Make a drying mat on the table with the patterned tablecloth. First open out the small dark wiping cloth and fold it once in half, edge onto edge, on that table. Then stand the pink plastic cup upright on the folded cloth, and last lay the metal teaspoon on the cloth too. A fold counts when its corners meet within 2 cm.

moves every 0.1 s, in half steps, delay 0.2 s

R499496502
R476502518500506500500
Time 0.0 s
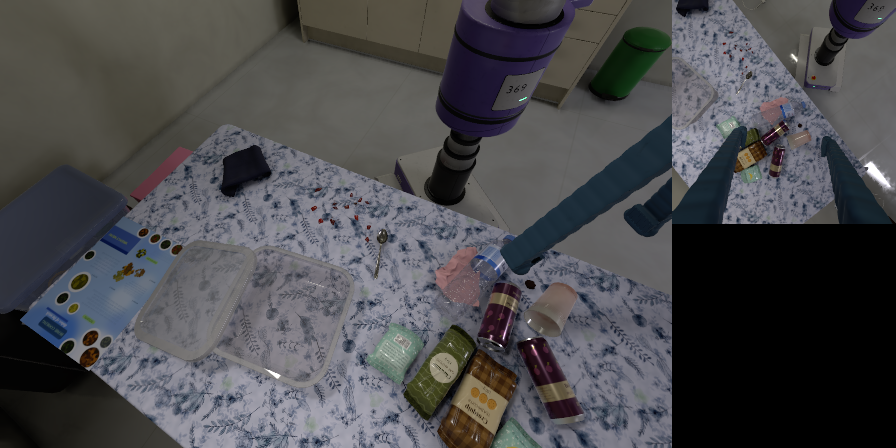C558 R588612307500600501596500527190e606448396

R438512542500514500500
R412518560500520500500
R406518564500522500497
R408518563500522500500
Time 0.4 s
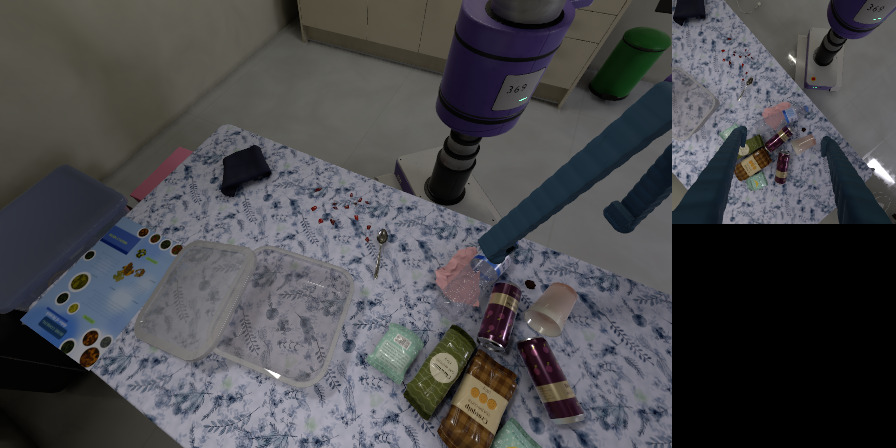C558 R577614314501600501598499518190e600446400

R408518563501522503500
R408518563501522503500
R409518561501522503497
R407518560501520503500
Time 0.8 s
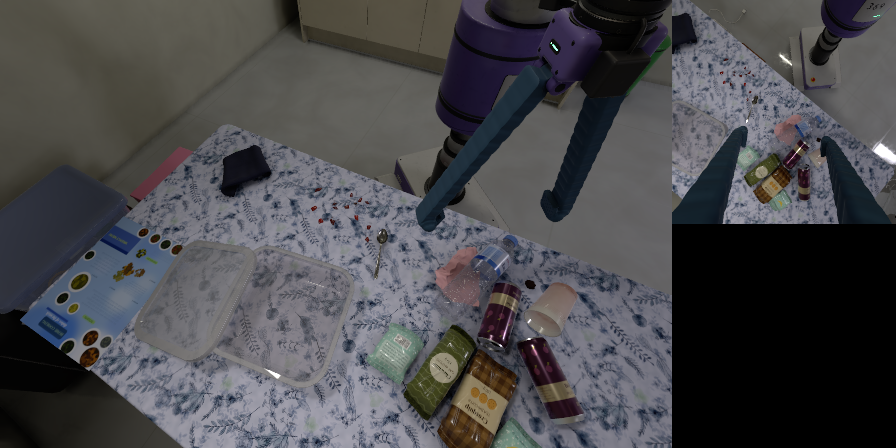C558 R557619328502600500600498501187e589445406

R408518563503520503500
R409518561502522505500
R408520563502522505500
R408520563501522503500
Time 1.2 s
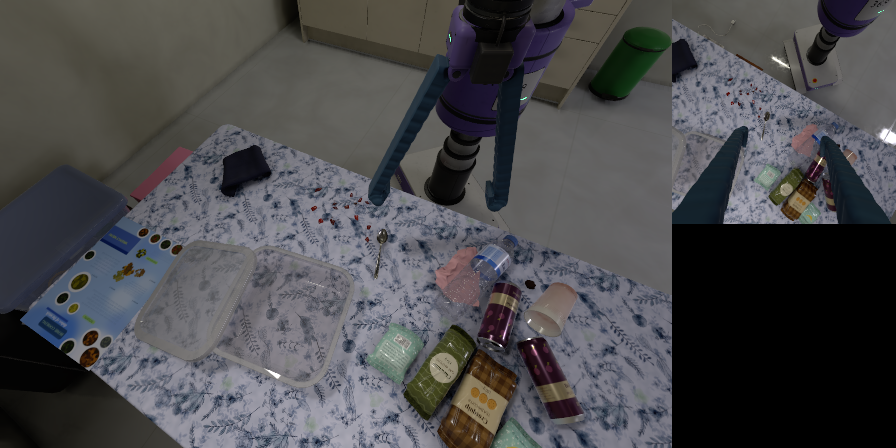C558 R537624341502600500599498485184e578446410

R408518563501522503497
R408518563503522503500
R409518561503520503500
R409520561502520505500
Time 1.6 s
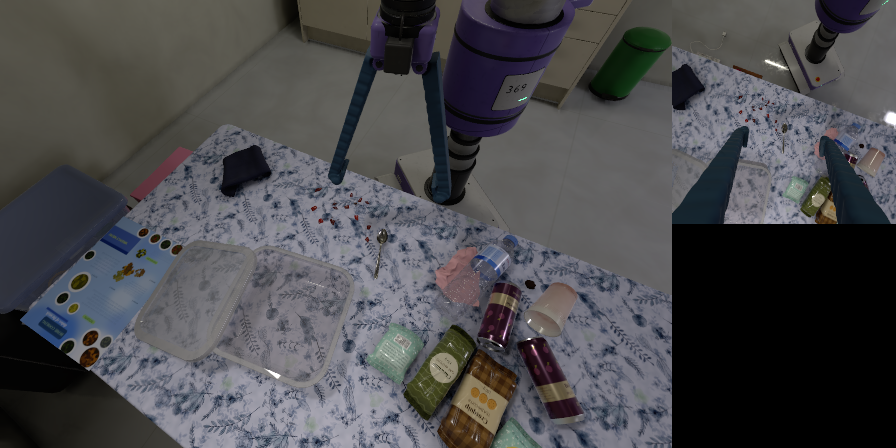C558 R517628354502600500595498468181e566448415

R408520563502522505497
R408518563501522503500
R407518562501522503500
R408520563503522503500
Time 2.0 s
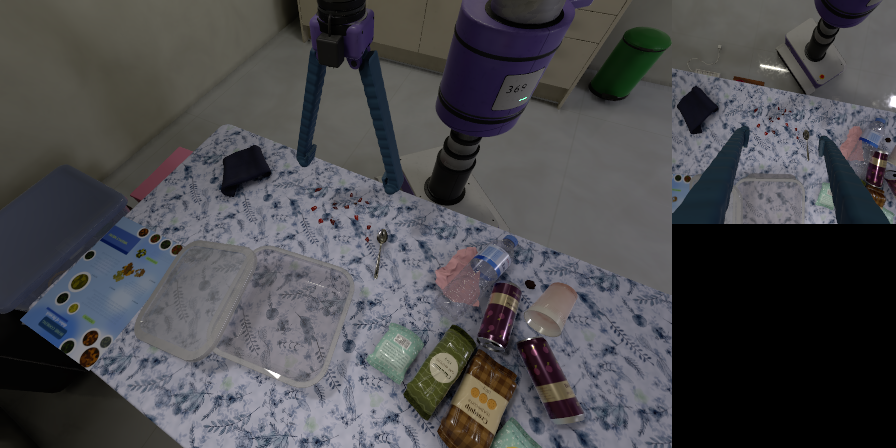C558 R497633368502600499589498454178e554452420

R410518559502520505500
R409520561502520505500
R408520563501522503497
R408518563501522503500
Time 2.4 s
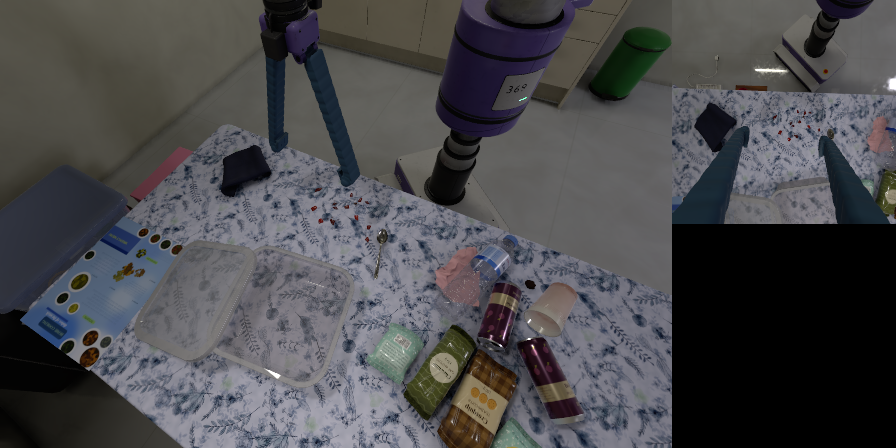C558 R477638381502600500580498440178e541458426

R407518560502522505496
R409520561502522505500
R409520561501520503500
R408520563501520503500
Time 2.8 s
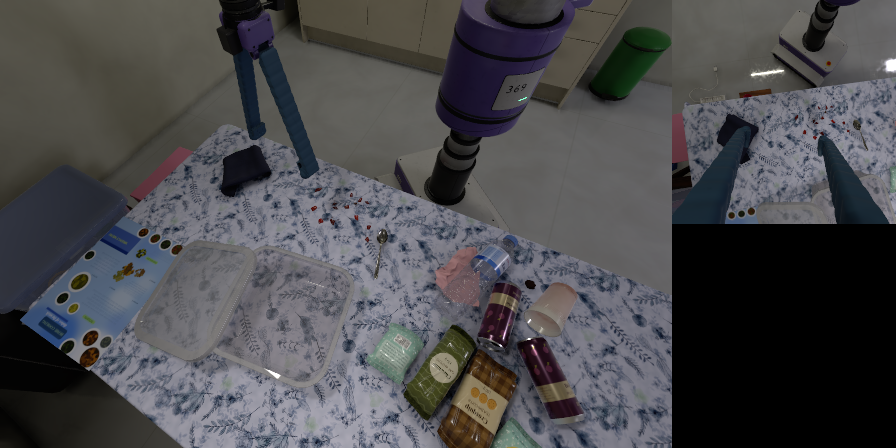C558 R457642394501600500569499427174e529466432

R408520563500522504500
R409518561500522504500
R409520561502522505496
R407520560502522505500
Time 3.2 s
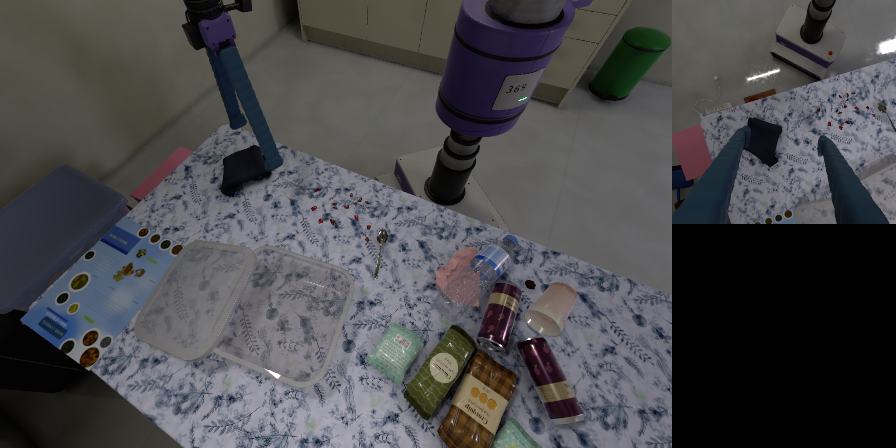C558 R437647408502600499556498417174e516476440

R410518559501522503500
R432514546501516503500
R470506522
R496496500
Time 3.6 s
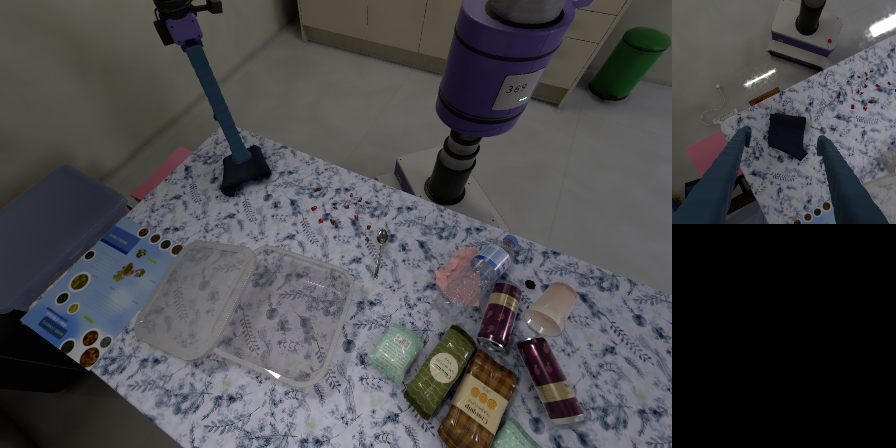C558 R419652420502600499543498410170e505488446

hold
R500500500501500503460
R502516512499498502460
R500544528499496502460
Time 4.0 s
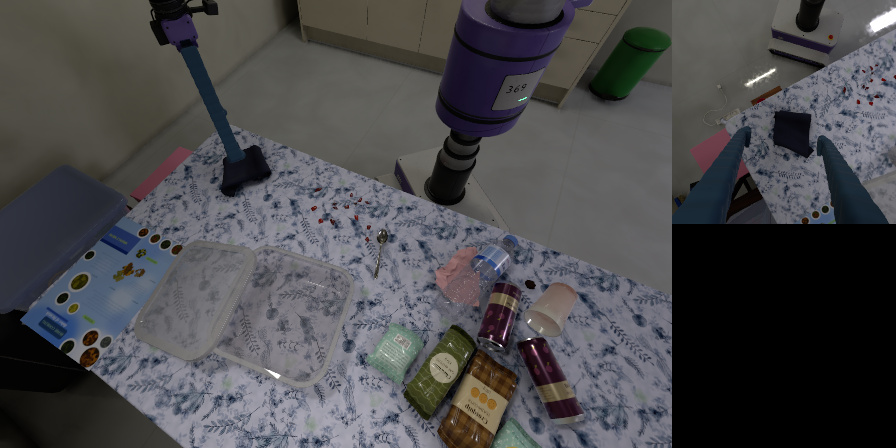C558 R418652420501600500542500409169e505487446

R497564535500494500460
R497564529500496500460
R500558517500498500460
R500552506501498503460
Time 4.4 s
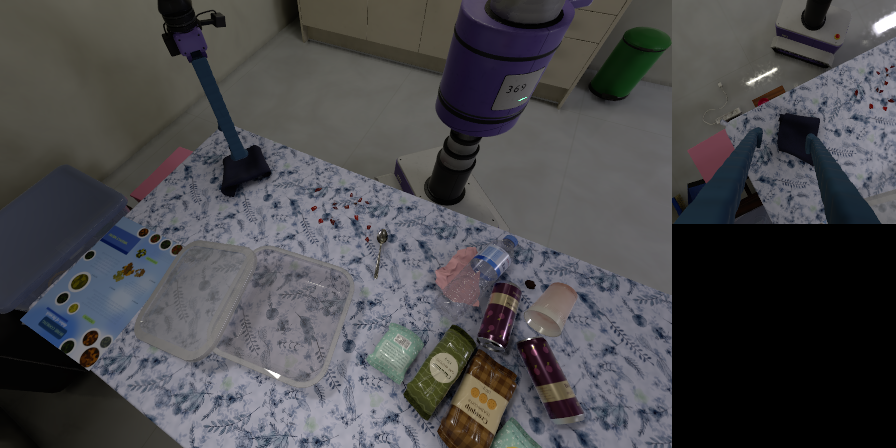C558 R418664426501600500545499411090e501493449

R501536503501500503465
R500512500
R500500500
R500498500500500500500
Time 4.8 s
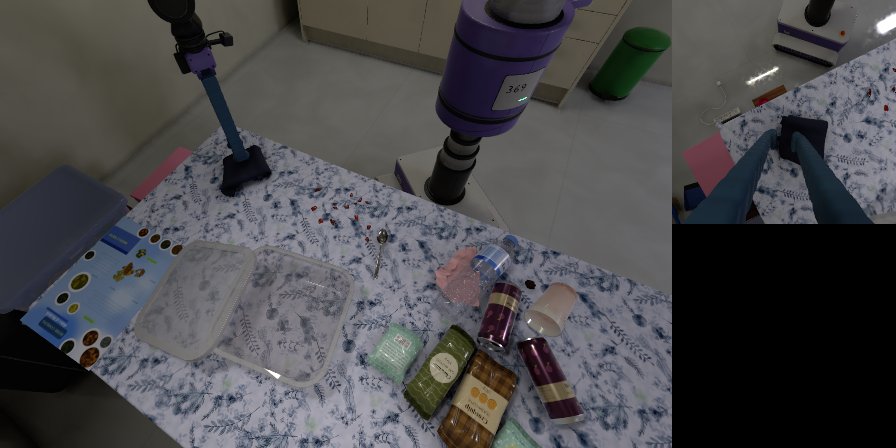C558 R418672427500600500546500411038e499497448

hold
hold
R500500500
R500506500
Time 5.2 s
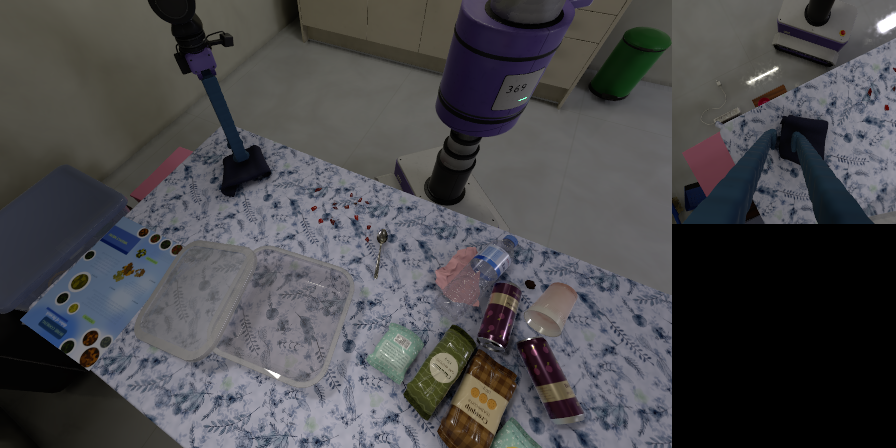C558 R418672427500600500546500411038e499497448

R500508500
R500508500
R500508500
R500510500
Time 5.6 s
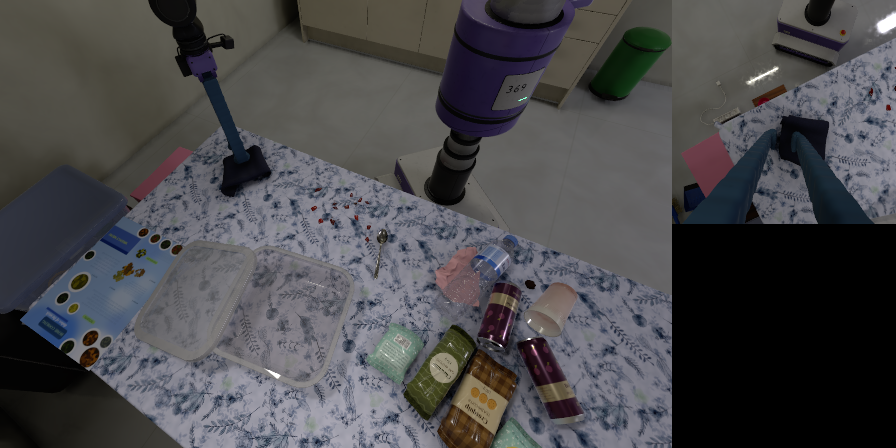C558 R418674427500600500546500411038e499498448

R500508500
R500508500
R500510500
R500496500
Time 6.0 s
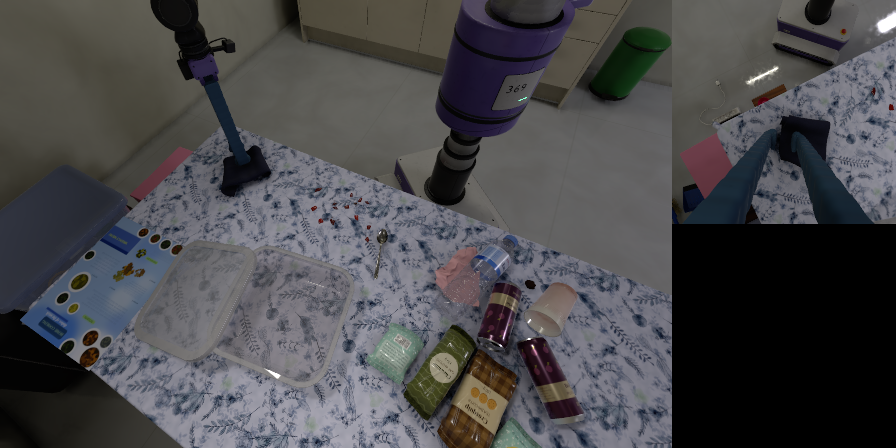C558 R418676427500600500546500411038e498500448

hold
hold
hold
hold
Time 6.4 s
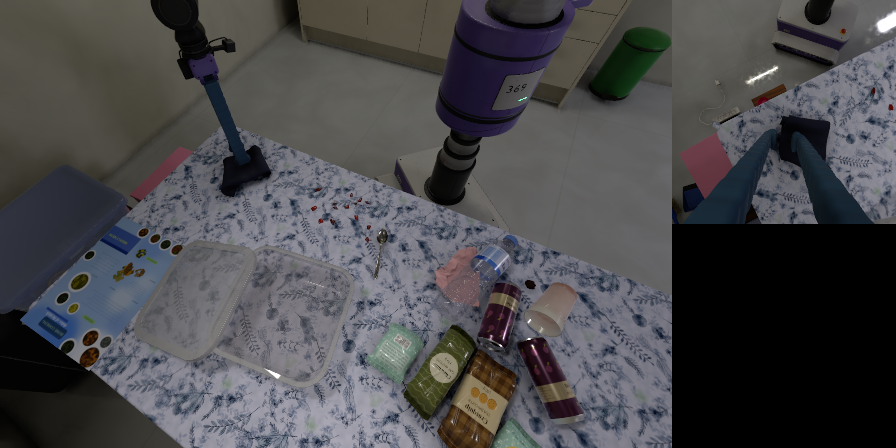C558 R418676427500600500546500411038e498499448

hold
R500496500
hold
hold
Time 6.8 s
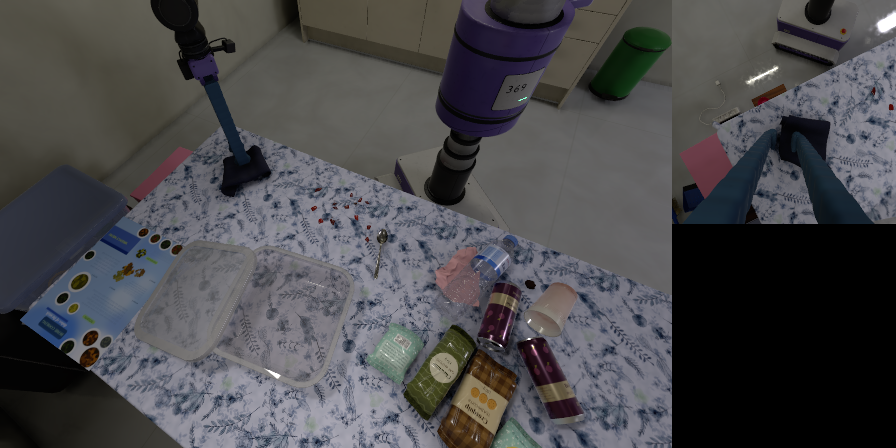C558 R418675427500600500546500411038e498499448

R500498500
hold
hold
hold
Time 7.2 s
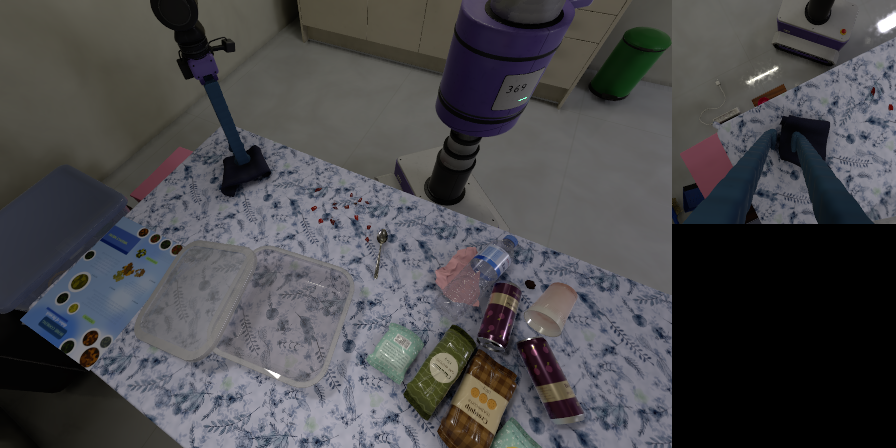C558 R418675427500600500546500411038e498499448

hold
hold
R500496500
hold
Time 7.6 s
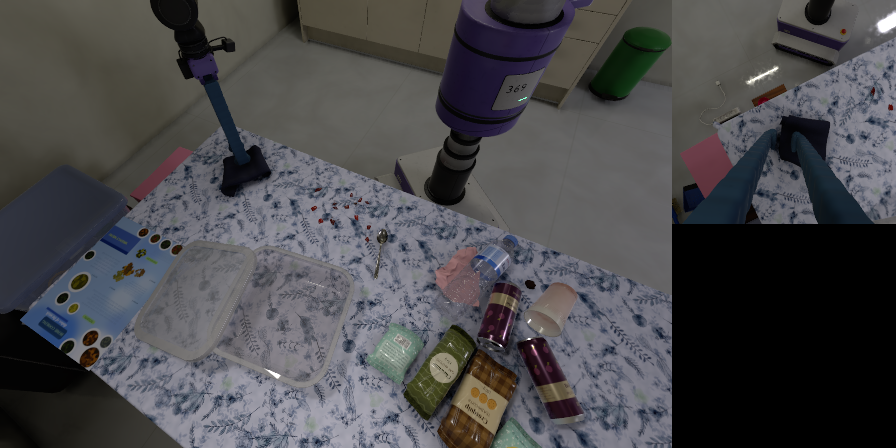C558 R418675427500600500546500411038e498499448

hold
hold
R504498495500500500491
R506498491500500500482
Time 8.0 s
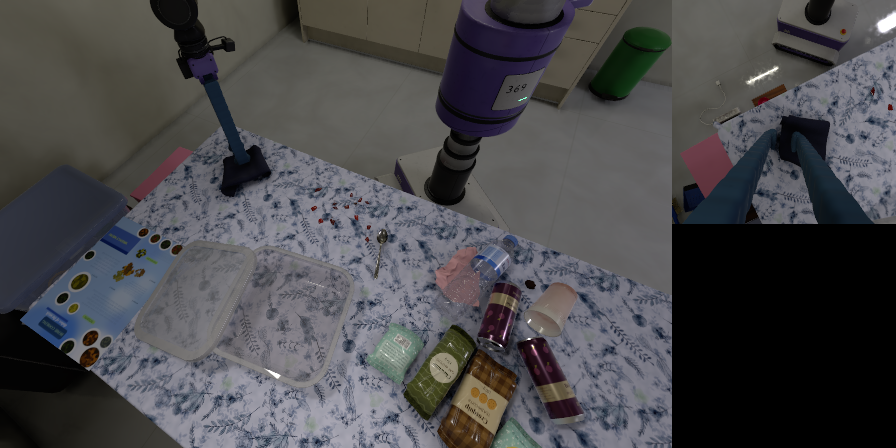C558 R418675427500600500546500411038e498499448

R507498488
R507498488500500500493
R506498490
R506498490
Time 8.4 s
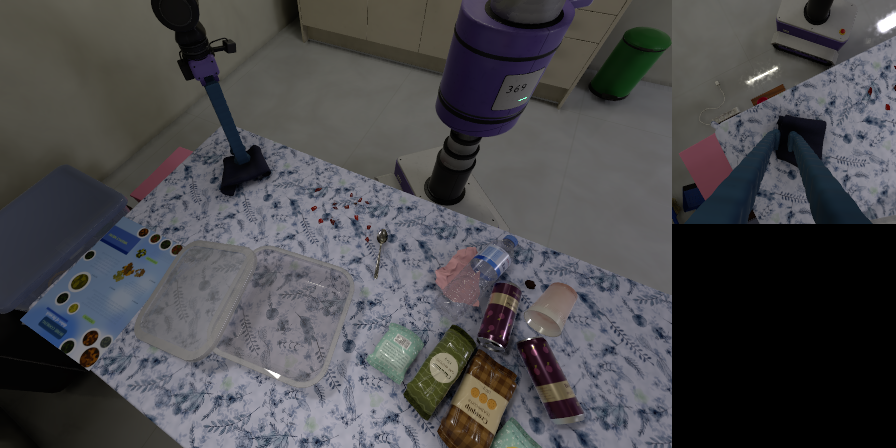C558 R419675425500600500546500411013e499498447

hold
hold
hold
R500500500500500500493
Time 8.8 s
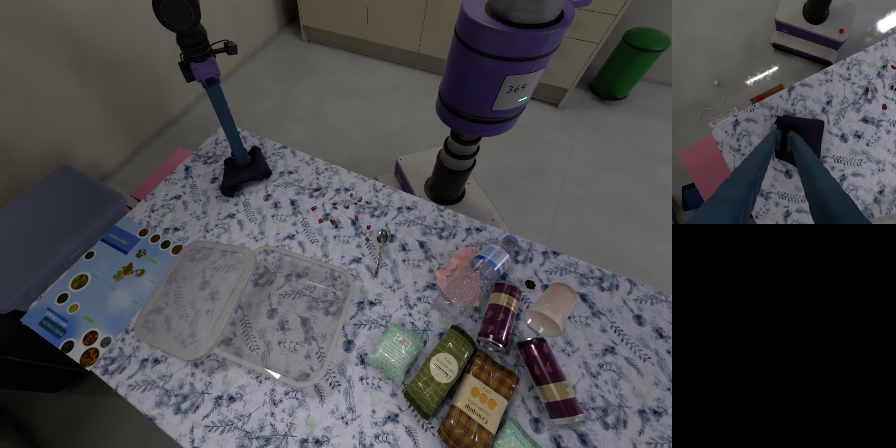C558 R420675423500600500546500411013e499498446

R500500500500500500493
hold
R500498500500500500495
hold
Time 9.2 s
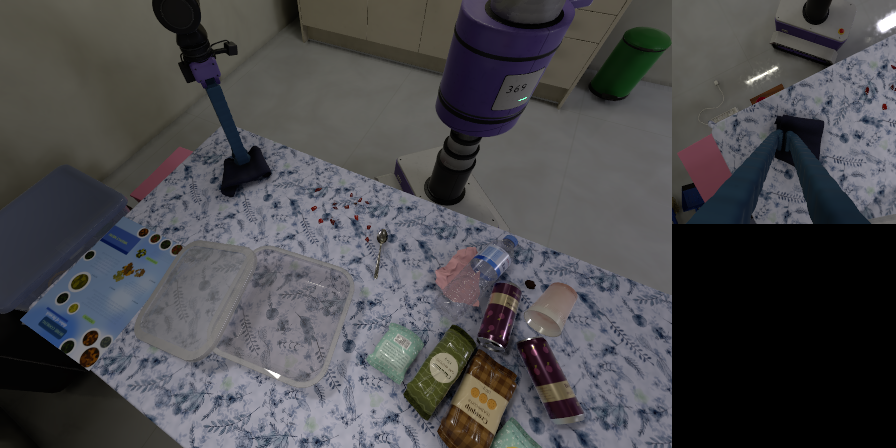C558 R420675423500600500546500411003e499498446

R500498500
hold
hold
hold
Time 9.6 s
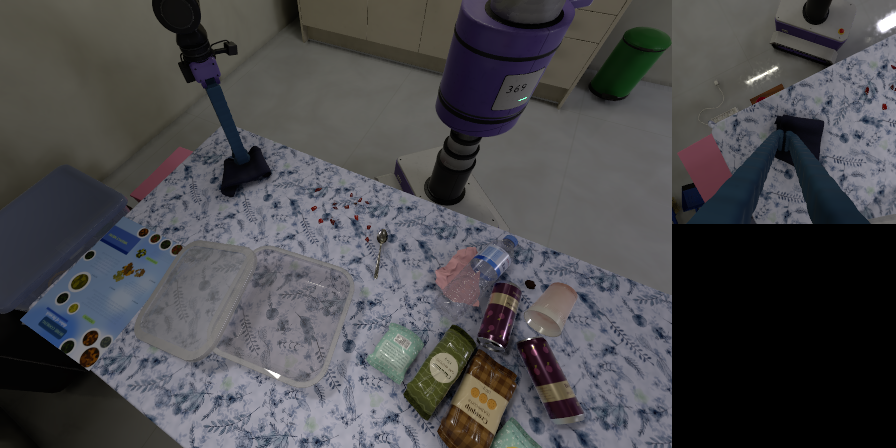C558 R420675423500600500546500411000e499498446

hold
hold
hold
R500490500500500500510
